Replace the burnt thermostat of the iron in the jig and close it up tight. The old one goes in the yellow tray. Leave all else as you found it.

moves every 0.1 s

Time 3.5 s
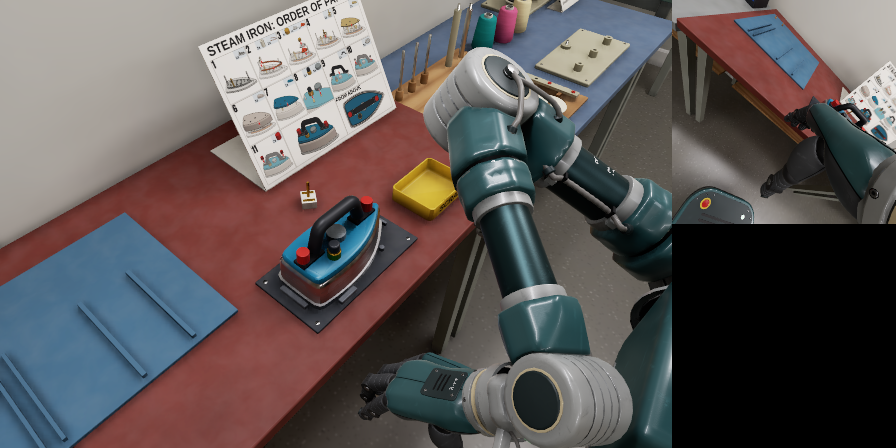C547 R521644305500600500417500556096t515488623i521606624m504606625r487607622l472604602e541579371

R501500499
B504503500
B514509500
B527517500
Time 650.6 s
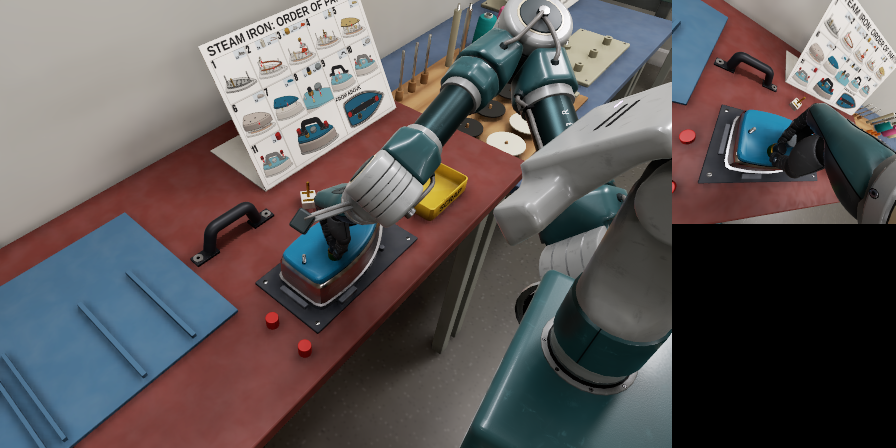C547 R500651383500600499452501588006t519530625i516558626m506544563r490541557l479541552e567583418

R501500499500482501500t495511497m500501499r500501499l500501499
R501499499500483501500
R502500499500483500500
R501500499500482500500
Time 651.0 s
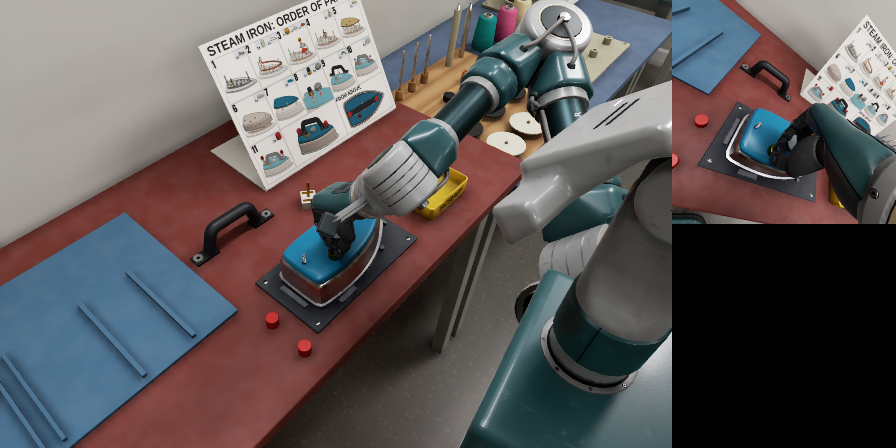C547 R499651383500600499431501572006t520531624i516558626m506545562r490542556l478542551e576587421

R501500499500482500500
R501500499500483500500t492510497r500501500
R501500500500483500500
R501500500500482500500
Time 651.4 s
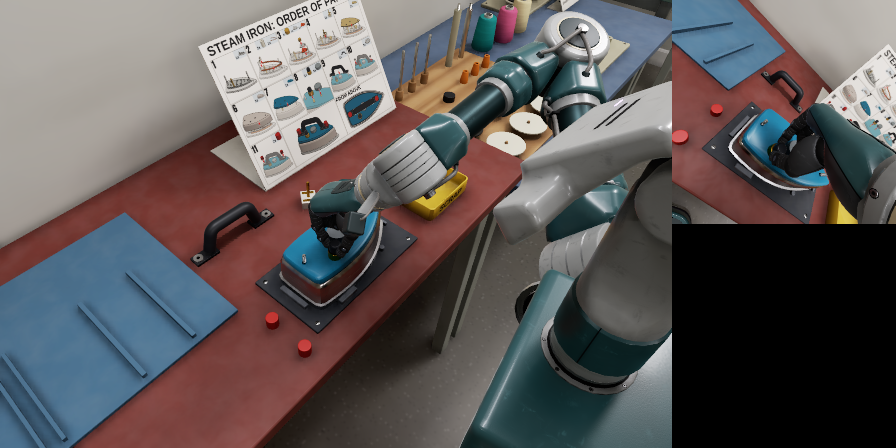C547 R499651383500600500414500552006t520531624i516559626m506545562r490543556l478542551e584592422

R501500499500487500500
R501500499500494500500
Rt491509497i502488496
hold
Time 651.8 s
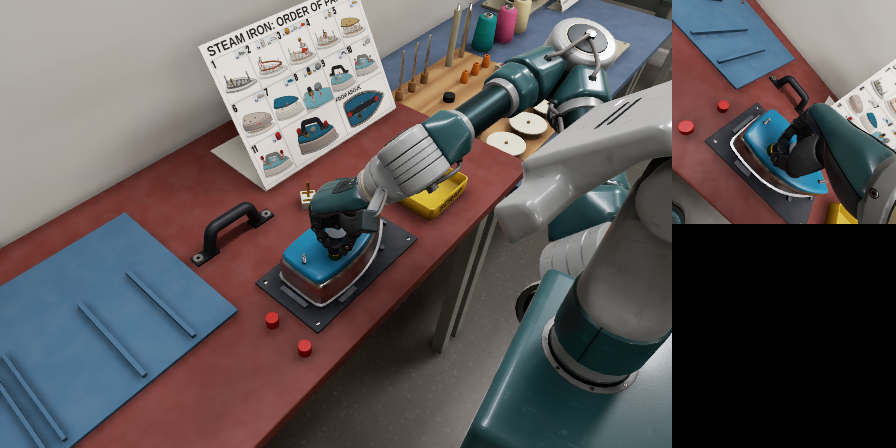C547 R500651383500600500410500544007t517531624i516559626m506545562r490543556l478542551e588594422

Rt494509497i502489496
Rt498504499i501495498
Rt503500500i500501500
Rt503499500
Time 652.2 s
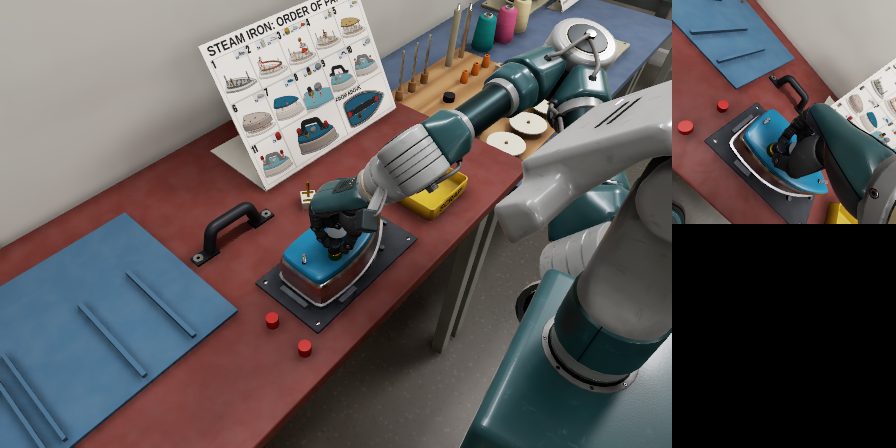C547 R500651383500600500410500544008t516530624i516561626m506545562r490543556l478542551e588594422

Rt503498500i500501500
Rt501498500i499502500
Rt501497500i499503500
Rt499497500i499506500m500500502r500498504l500499501
Rt499499500m500497505r500499504l501498505
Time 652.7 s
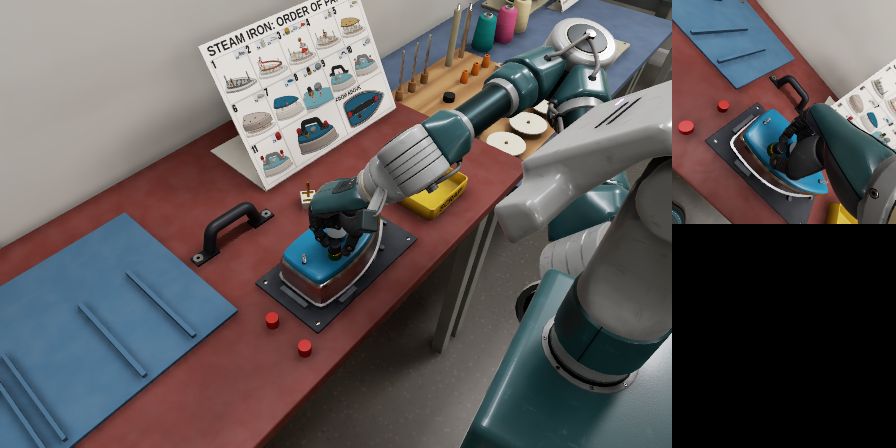C547 R500651383500600499410500544014t517526624i515564626m506545563r490542557l478542551e588594422

Rt498500500m500499505r500497504l500498504
Rm500499507r500499505l500499506
Rt499501500i500499499m500500506r500499505l500499504
Rm500500505r500501503l501499504
